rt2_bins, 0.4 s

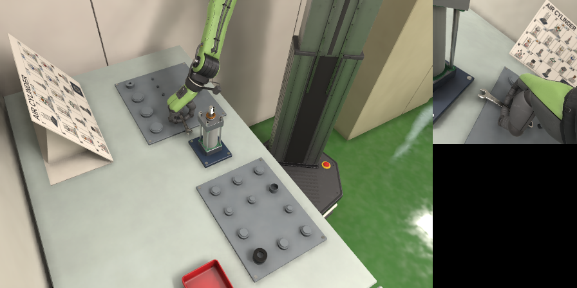R 253 -524 -2, -2 2 -100, 53 -85 -3, 0, tips 18 34 106, 19 56 108, 6 44 66, -10 41 58. Base. Camera 1076 -363 881, -64 -3 -77, -8 100 3

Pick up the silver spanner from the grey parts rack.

0 128 128 140 127 127 128 254 128 128 128 128 128 128 128 129 127 128 128 128 128 128 128
